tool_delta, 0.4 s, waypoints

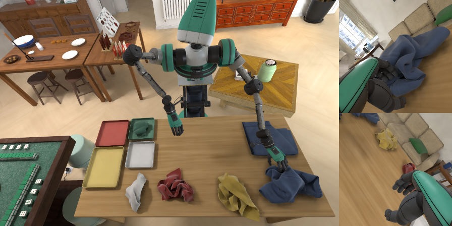R -28 925 580, 0 100 0, 41 0 -91, 48, tips 15 15 124, 21 78 126, 4 79 125, -12 79 121, -28 80 110. L 562 1077 359, 18 91 -38, -38 42 82, 50, tips 15 -14 124, 21 -79 125, 4 -80 125, -12 -79 122, -27 -82 109. Base. Camera 1108, -7 79 61, 100 9 0

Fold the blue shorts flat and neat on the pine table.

R500500500500500500499t500499500m500500500r500501500l500500500 L499501505500500500501t500500500i500500500r500500500l500500500 B500500500
